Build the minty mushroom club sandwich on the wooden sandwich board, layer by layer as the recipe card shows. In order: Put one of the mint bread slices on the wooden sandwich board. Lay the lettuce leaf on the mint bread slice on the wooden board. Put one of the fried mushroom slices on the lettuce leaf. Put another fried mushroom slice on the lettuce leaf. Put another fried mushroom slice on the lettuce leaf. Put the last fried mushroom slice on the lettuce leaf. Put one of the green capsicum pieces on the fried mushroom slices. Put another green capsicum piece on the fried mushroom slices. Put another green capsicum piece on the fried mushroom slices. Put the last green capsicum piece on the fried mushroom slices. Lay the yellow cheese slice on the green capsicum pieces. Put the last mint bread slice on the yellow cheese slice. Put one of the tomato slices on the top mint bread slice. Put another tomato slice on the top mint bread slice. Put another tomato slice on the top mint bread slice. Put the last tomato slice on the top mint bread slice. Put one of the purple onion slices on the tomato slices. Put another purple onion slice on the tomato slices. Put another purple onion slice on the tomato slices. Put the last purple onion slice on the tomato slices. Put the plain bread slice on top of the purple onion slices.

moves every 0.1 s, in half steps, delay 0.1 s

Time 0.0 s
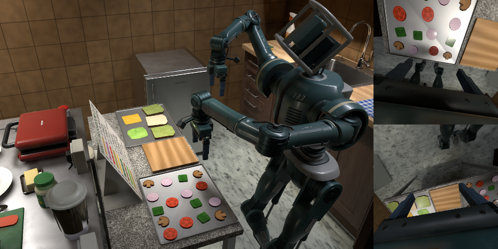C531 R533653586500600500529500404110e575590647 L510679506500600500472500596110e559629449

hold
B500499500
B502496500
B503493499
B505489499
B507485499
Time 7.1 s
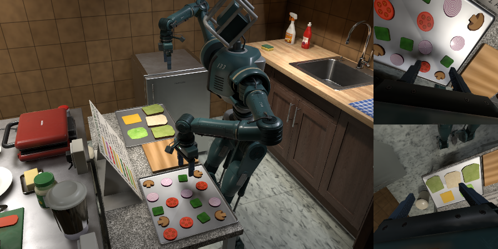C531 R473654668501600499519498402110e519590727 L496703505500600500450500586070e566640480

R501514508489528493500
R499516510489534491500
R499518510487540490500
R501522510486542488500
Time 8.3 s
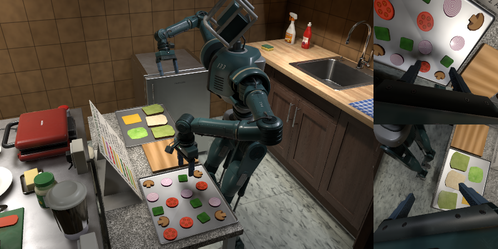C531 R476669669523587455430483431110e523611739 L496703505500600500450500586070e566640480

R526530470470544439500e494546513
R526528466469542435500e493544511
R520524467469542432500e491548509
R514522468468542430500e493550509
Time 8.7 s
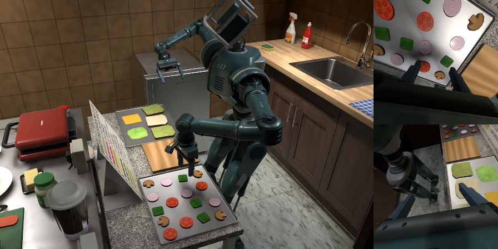C531 R482676663536561430409508459110e522621742 L496703505500600500450500586070e566640480

R508522471468542426500e493548507
R501526476470542423500e493548505
R495532478473542421500e492548503
R493542481477540418500
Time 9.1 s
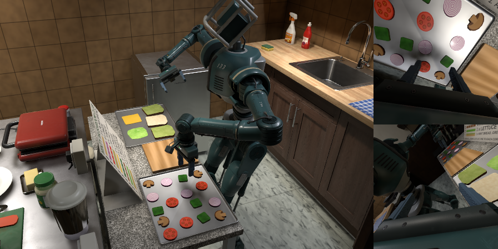C531 R484680657534522409416551481110e520631744 L496703505500600500450500586070e566640480

R496552482481534414500
R508560473486522411500
R530556454492498412500e474572487
R554542436498470424500e461572479
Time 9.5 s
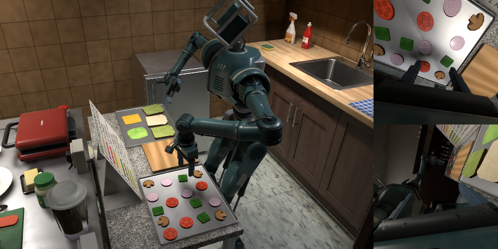C531 R483691652515493401458590488110e517643743 L496703505500600500450500586070e566640480

R565522429507450445500e452564472
R570516434515440462500e449554468
R568512447523436477500
R561516456531436488500
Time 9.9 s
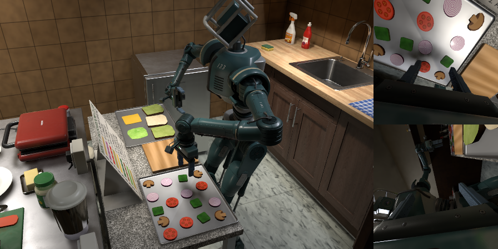C531 R496697639539486409505599487110e508657738 L496703505500600500450500586070e566640480

R550522465540440497500
R539530473547446504500
R526536480552452511500
R512538484553460519500
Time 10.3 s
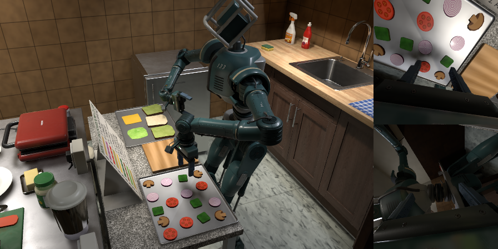C531 R507702631574506433509598518110e496664728 L496703505500600500450500586070e566640480

R496540486556468525500e443500449
R484540488554476529500e447496449
R470538488553484535500e451492450
R460534489550492540500
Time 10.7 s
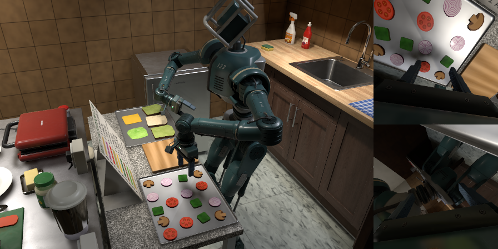C531 R507710628583540462484583553110e483664717 L496703505500600500450500586070e566640480

R452528486546498542500
R446522485542504543500
R439516482538508545500
R439510480532510544500
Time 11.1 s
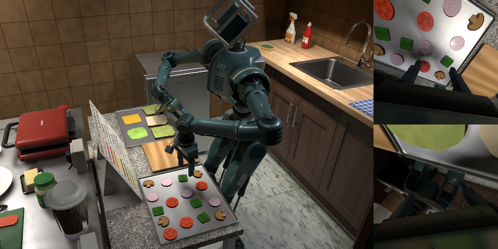C531 R498717625567573483462552576110e474659707 L496703505500600500450500586070e566640480

R439502478526512543500e472476457
R439498478520514542500
R437492478515514540500
R445490479513514537500
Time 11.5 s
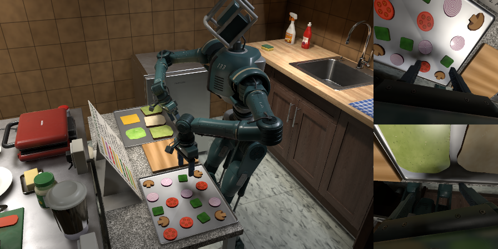C531 R485718621539592495457523587110e468654698 L496703505500600500450500586070e566640480

R451486478509512535500
R459486479506512531500
R463486483505510526500
R470486484503510522500
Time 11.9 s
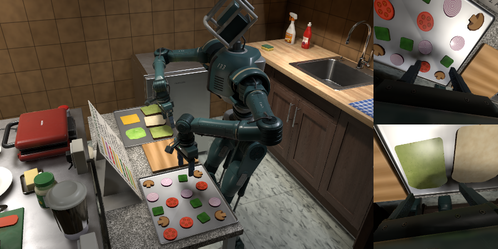C531 R474715616515599499462507592110e465649691 L496703505500600500450500586070e566640480

R474488487500508518500
R483490490500506512500
R489494493501502508500
R494498497
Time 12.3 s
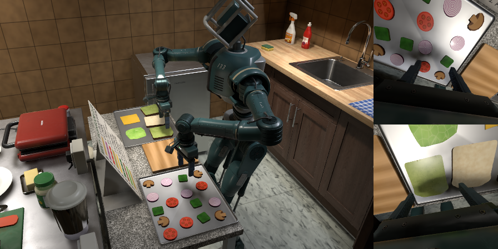C531 R468712614502600500468501595110e463646688 L496703505500600500450500586070e566640480

R498500500
hold
hold
hold
R500504488
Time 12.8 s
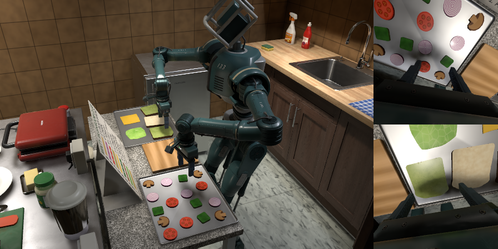C531 R468712613500600500468500595110e463646687 L496703505500600500450500586070e566640480

R499508478
R497508478
R496506486
R499504492
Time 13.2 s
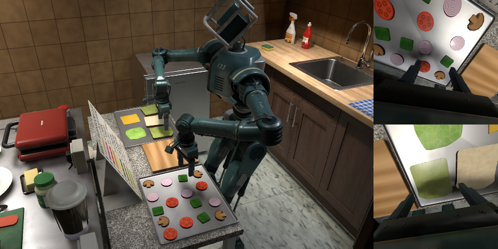C531 R467713610500600500468500595110e463647684 L496703505500600500450500586070e566640480

R499502494
hold
R500500498
hold
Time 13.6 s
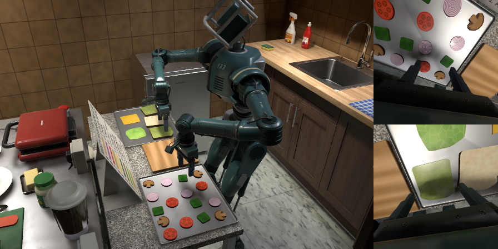C531 R467714609500600500468500595110e462647682 L496703505500600500450500586070e566640480

hold
R494518499
R488536498e499508496
R488546498e501516494
R490544499
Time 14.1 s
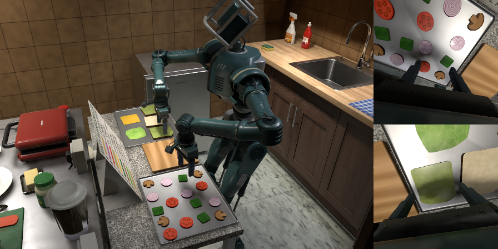C531 R465719608500600500468500595110e462648682 L496703505500600500450500586070e566640480

R496538499
R498530500
R500518500
R500508500
